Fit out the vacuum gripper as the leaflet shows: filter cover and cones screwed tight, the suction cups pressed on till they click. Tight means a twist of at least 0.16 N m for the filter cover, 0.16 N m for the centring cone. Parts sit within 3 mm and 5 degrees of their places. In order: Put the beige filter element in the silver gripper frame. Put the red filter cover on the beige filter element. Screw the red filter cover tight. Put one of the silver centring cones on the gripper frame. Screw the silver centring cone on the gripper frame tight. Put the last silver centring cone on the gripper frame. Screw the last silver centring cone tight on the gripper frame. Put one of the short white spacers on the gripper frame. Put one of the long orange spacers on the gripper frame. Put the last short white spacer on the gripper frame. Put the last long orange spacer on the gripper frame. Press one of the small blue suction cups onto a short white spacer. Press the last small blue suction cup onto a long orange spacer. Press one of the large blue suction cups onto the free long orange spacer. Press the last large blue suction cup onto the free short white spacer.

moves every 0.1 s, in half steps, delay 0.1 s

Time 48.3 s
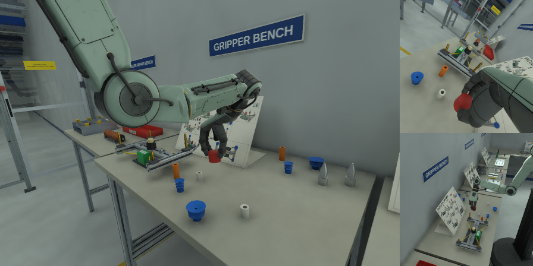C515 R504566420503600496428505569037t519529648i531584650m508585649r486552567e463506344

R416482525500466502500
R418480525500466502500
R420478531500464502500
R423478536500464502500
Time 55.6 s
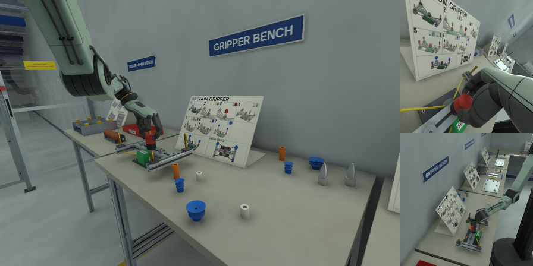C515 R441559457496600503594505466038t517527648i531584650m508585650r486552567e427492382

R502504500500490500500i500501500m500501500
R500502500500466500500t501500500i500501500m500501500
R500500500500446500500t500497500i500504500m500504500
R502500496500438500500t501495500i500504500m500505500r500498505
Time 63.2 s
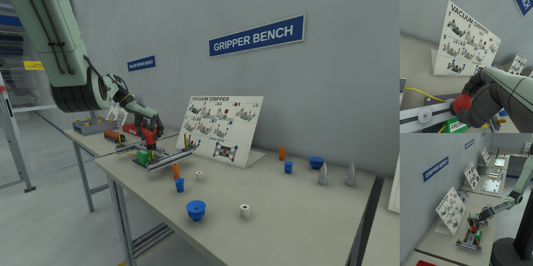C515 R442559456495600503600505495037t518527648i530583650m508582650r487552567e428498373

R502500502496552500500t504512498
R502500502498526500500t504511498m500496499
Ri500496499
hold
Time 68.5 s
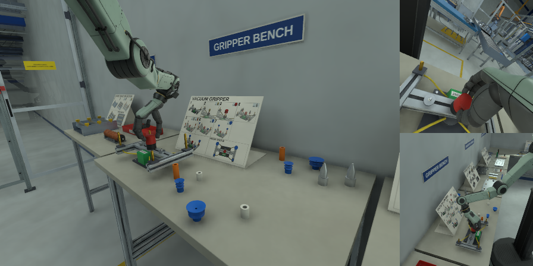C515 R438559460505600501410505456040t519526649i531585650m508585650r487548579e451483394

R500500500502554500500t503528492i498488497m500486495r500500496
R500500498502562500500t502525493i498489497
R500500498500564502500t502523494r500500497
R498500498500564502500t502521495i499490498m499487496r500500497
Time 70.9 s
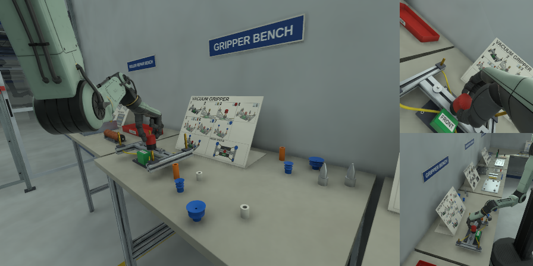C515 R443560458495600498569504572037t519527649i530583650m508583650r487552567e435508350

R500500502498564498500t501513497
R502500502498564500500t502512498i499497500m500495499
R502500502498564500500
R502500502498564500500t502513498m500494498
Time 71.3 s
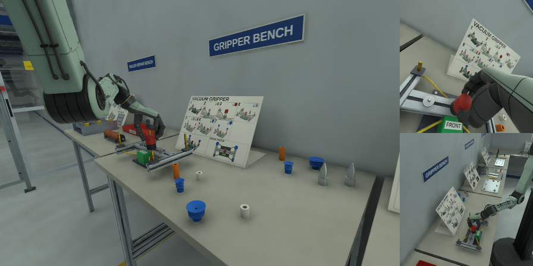C515 R442560457495600501595505531038t518526648i531583650m508583650r487552567e430503363

R502502502498564500500
R502500502498564500500t502512498i500498499m500495498
R502500500496564500500t503511498m500496499
R502500500496552500500
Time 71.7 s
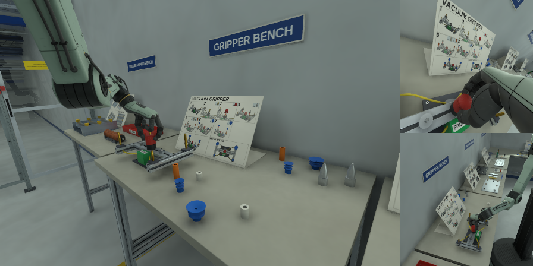C515 R441560456496600504598505483038t518526648i530583650m508583650r487552567e427495377

R502500502496526500500t503513498m500495499
Rt504515497i500496499m500494498
Rm500493498
R502500500
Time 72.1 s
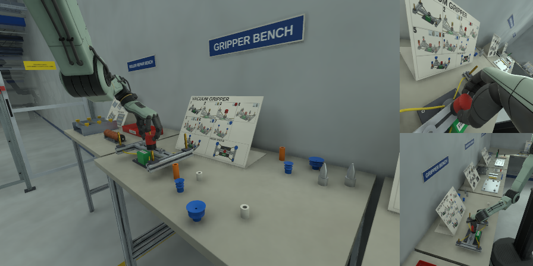C515 R441560456497600503594504466038t518527648i531583649m508583650r487552567e427493382

Rt502508499i499498500m500496499
Rt500501500i499500500m500499500
Rt499499500i500501500m500501500
hold
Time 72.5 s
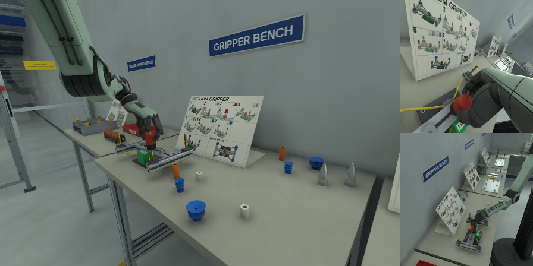C515 R441560456497600503594504466040t518525649i530584650m508584650r487552567e427493382

R502502500500486502500t500499500i500501500m500501500
R500502500500460502500i500502500m500502500
R500502498500442500500t501496500i500505500m500505500
R502500496500436500500t501496500m500506500r500498505
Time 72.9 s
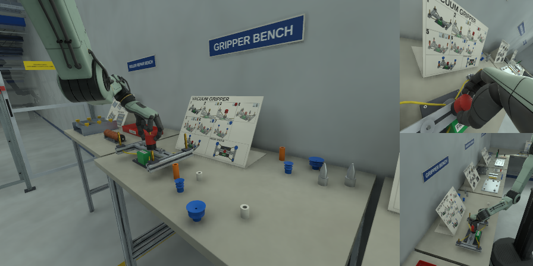C515 R442560457495600502600505492045t518523649i531587650m508587650r487552567e428498374

R500500498500436500500t501498500r500497508
R500500500500436500500t501500500i500502500r500497508
R500502500500436500500r500499506
R500502500500436500500r500500504
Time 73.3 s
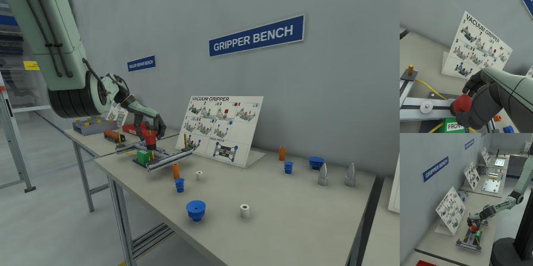C515 R443560458495600499591505540051t519521649i531590650m508591650r487549576e432505359

R500500498502436500500r500500503
R500500498502436500500
R500500498500436502500
R498500500500436502500
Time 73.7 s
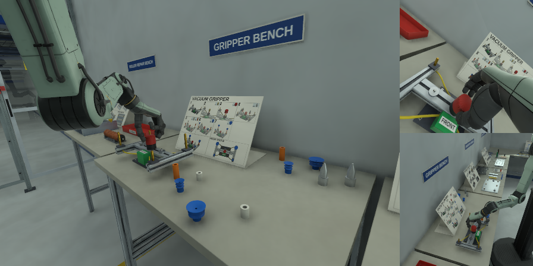C515 R443559459497600496561505579051t519521649i531591650m508591650r487549579e436508348

R500502500502438502500
R500502500502440502500
R500500498500442502500
R500500500500444502500
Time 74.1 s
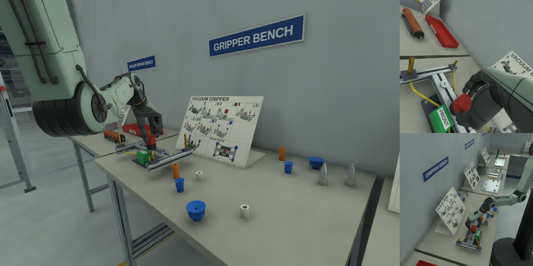C515 R443559460498600495519505598051t519521649i531591650m508591650r487549579e439510343

R500502500500444502500
R500502500500444500500
R502500500500444500500
R502500500498442502500
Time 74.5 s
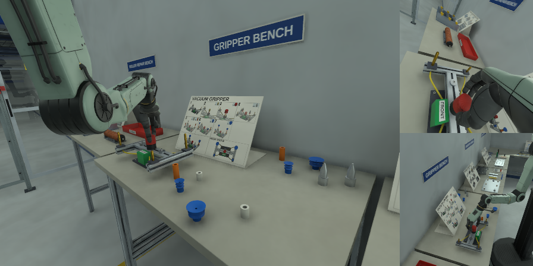C515 R442560461501600495476505597051t519521649i531591650m508591650r487549579e442509346

R500500500498438502500
R500500500500436502500
R500500500498436502500
R500500500498436502500
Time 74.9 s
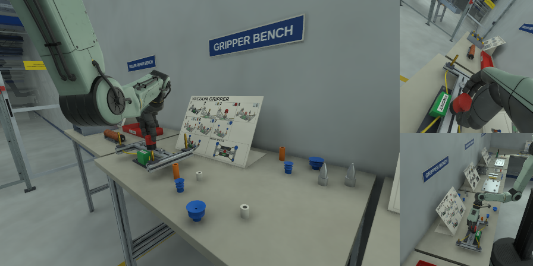C515 R441560462503600496433505574051t519521649i531591650m508591650r487549579e446506355

R500500500498436500500
R500500500498436500500
R500500500498436500500
R500500500498436500500
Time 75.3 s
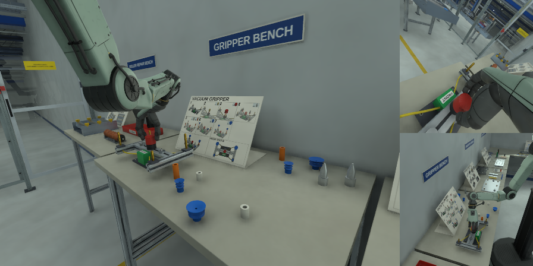C515 R440560462505600498406505533051t519521649i531591650m508591650r487549579e450500369

R498498500496436500500
R500498500496438500500
R500498500498438500500
R500498498498436500500
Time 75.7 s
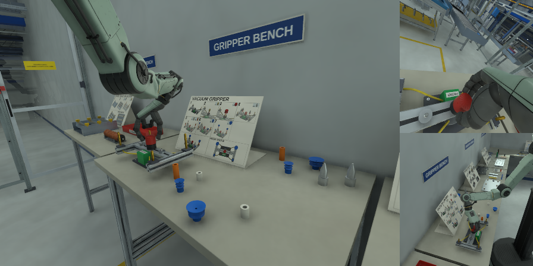C515 R439560461505600500401505485051t519521649i531591650m508591650r487549579e452490384

R500498498498436500500
R500498500498456500500
hold
R500500500500498498500
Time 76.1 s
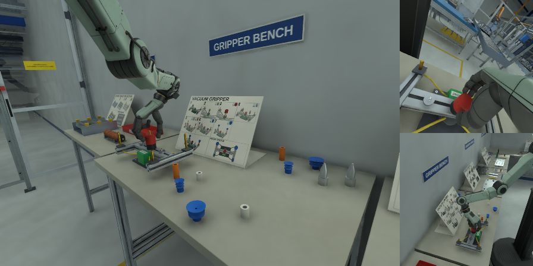C515 R438560460505600501411504454051t519521649i531591650m508591650r487549579e451482394

hold
R500500498500500500500t500501500m500498499
Rt500504500i500497500m500495499
Rt500505500i500496500m500494499
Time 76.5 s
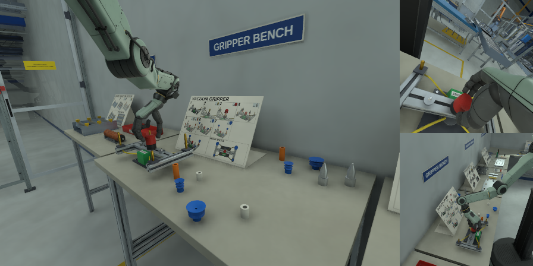C515 R438560460505600501411505454048t519523649i531590650m508589650r487549579e451482394

Rt500505500i500496500m500495500
R500498500500502500500t500504500i500496500m500496500
Rt500501500i500499500m501500500
R500500500500504500500t501513497i499495499m500495498r500500498
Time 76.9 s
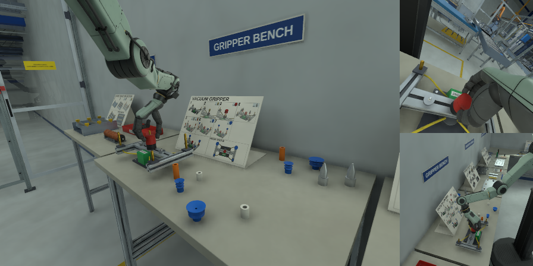C515 R438560460505600501411505455040t519526649i531585650m508585650r487549579e451483394

R500500500500522500500t503525493i499490498m500489496r500500496
R500500500500546500500t503529491i499487497m499487495
R500498498500560500500t503526493i499488497m499488496r500500497
R500498498502564500500i498487497m500487496r500500497
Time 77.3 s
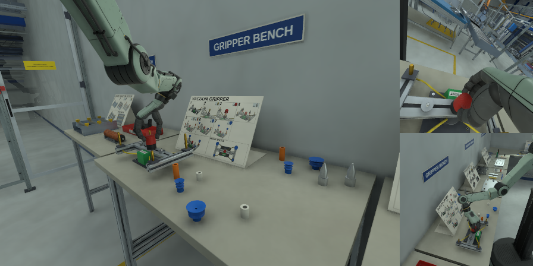C515 R439560461505600499402505483036t519529648i531584649m508584649r487549575e452490386

R498498500502564500500t502523494i498488498m500488497r500500497
R498498500502564500500t502521495i499490498m500489497r500501497
R500498500502564500500t502519496i499492499m500491498r500501497
R500500500502564500500t501516497i499494499m500493498r500501497
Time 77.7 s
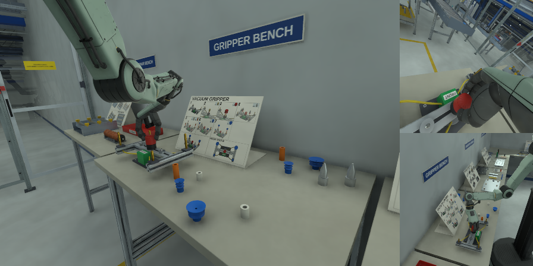C515 R440560461504600497405505532036t519528648i531584650m508583649r487550571e450500370

R498500500500564500500t501513497i499495499m500494498r500501497
R498500502500564500500t501511498i499496499m500495499
R498500502502562498500t501509498m500496499r500501498
R498500500502562498500i500497499r500501499
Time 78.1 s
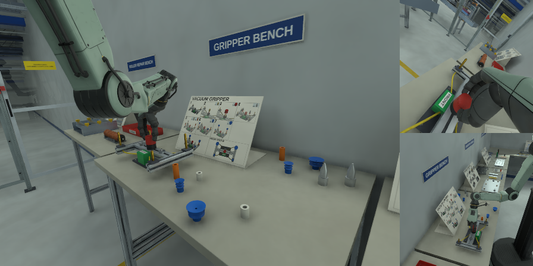C515 R441560461502600495432505573037t520527649i531584650m508583650r487551568e446506357

R498500500502564498500t500509498m500497499
R500500500502564500500t501510498m500496499
R500500500502562500500t501513497i499496499m500495498
R500500500500558498500t502515497i499495499m500494498
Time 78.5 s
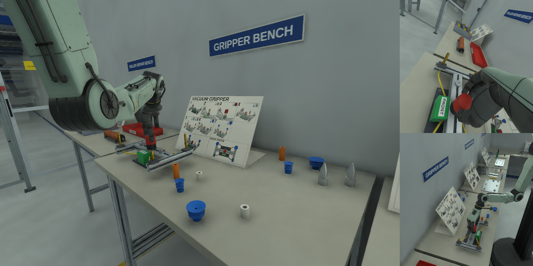C515 R442560461499600495474505597037t519527648i531584649m508584650r487551568e442509346

R500500502500558498500
R500500502500556498500t502516497i499493499m499492498
R500498502500556498500
R500500500500556498500
